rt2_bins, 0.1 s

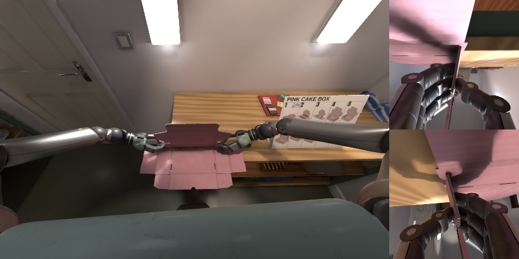R 471 -184 875, 5 83 -55, -100 6 1, 0, tips 0 -7 144, 23 5 145, 0 8 146, -23 10 147. L 489 151 874, -4 -90 -44, 99 -8 7, 0, tips 0 8 143, 23 -5 145, 0 -6 146, -23 -7 147. Base. Head -4 54. Camera 126 -6 1503, 59 -4 -81, -7 -100 0

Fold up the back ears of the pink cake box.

0 129 129 129 132 138 119 255 128 128 128 128 128 128 128 128 128 128 128 128 130 127 129 126 139 138 255 128 128 128 128 127 129 128 128 128 128 128 128 128 128 128 128 128
